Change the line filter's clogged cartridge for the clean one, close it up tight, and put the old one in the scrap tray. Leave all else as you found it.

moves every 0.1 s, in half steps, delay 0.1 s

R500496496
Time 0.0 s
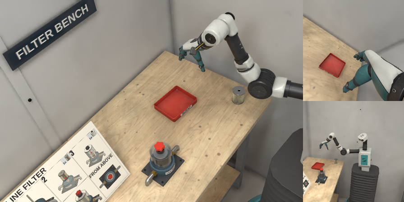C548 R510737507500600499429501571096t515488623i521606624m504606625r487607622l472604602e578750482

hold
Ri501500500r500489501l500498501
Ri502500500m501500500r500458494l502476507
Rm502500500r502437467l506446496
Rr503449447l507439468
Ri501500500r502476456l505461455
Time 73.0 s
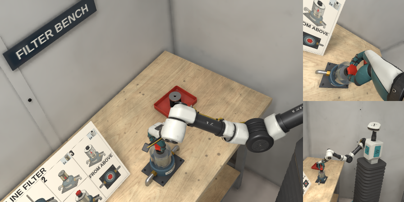C548 R471771431500600499446500584031t514522624i525567625m506570626r490543556l478542551e561751420

hold
R502502496500538498500
R502502496500574498500t503531490i497484495m500484494
R502502496500564498500t501514497i498493498m500493498
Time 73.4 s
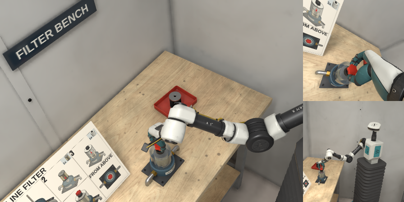C548 R471771431500600499461501592031t513522624i525567625m507570625r490543556l478542551e557745419

R502502496500530500500t501499500i500501500m499500500
R503500510500508500500t502497500i500503500m499502500
R502498528t503496500i500505500m500504500
R492494534t502489500i500515500m500513500r500499504l501499503
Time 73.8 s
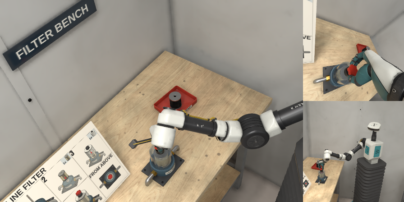C548 R471771432500600499481501598039t513517624i524569625m506572626r490543556l478542551e555741420

R478494529t502492500i500514500l500499503
R474496526r500498507l501498506
R478496529t504504500m500502499l500499503
R490496533t502508500r500501503
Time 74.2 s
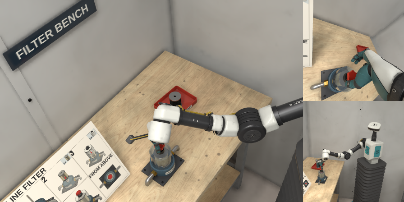C548 R467771437501600499481501598068t516501624i524584625m506584626r490541562l478540555e552735424

R502494536t499510500r500500502l500500502
R516496531t495511500r500500502
R526496526t492510500r500499503
R535496514t491509500r500500501l501500502
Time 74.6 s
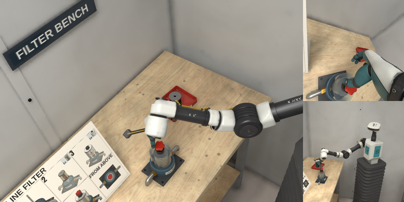C548 R466771443500600499481501598062t527507624i524584625m506584625r490541565l478540558e553737427

R540498500t488504500r500499501
R535498482t486498500
R526500470t488494500l500499501
R512500461t491491500
